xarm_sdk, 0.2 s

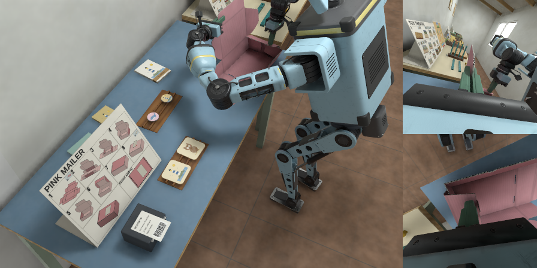R 365 -79 925, 1 14 -99, 0 99 14, 0. L 553 85 1072, 2 -100 -1, -98 -2 19, 3. Base. Camera -254 1346 2041, 38 -52 -77, -81 -59 0
right.set_servo_cartesian([365.0, -78.7, 924.7, 171.9, 0.4, -180.0])
right.set_gripper_position(0)
left.set_servo_cartesian([553.3, 84.7, 1072.3, 93.1, -78.9, -2.1])
left.set_gripper_position(21)
base.move(0.0, 0.0, 0.0)

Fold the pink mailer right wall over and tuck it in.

right.set_servo_cartesian([365.1, -78.7, 924.0, 172.0, 0.4, -180.0])
left.set_servo_cartesian([533.7, 84.5, 1073.8, 95.2, -82.8, -4.4])
left.set_gripper_position(36)
base.move(-0.1, 0.0, 0.0)
